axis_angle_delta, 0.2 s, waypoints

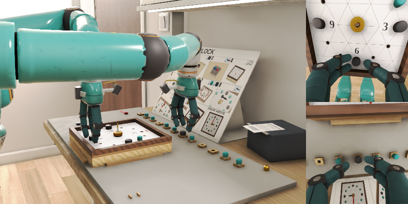R 642 -38 56, 1 8 -100, 0 100 8, 31, tips 0 -25 146, 12 23 146, -12 23 147. L 365 -11 61, -1 7 -100, -1 -100 -7, 25, tips 0 23 146, 12 -19 146, -12 -19 146. Base. Camera 121 -825 337, 46 86 -22, 88 -47 -1

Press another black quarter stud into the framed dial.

right position: 0.0 0.0 0.0; gripper: 3.2; thumb: 0.0 0.0 -0.1; index: 0.0 0.1 0.0; middle: 0.0 0.0 0.0
left position: 0.0 0.1 1.2; rotation: 0.99 0.13 0.00 2.0; gripper: 2.3; thumb: 0.0 -0.1 0.0; index: 0.0 -0.1 0.1; middle: 0.0 0.1 0.0
base: 0.0 0.0 0.0
